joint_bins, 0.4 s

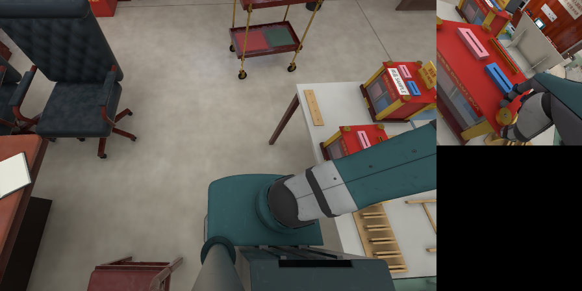R joints 75 28 140 -25 -3, 179 -399 1004, -3 -1 -100, 29 -96 0, 14, tips 3 27 124, 27 66 126, 6 45 70. Torso joints 788. Base. Head 0 66. Camera 0 173 1716, 41 0 -91, 0 -100 0

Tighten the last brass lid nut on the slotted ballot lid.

128 128 128 128 128 0 139 142 126 122 113 124 128 128 128 128 128 128 128 128 128
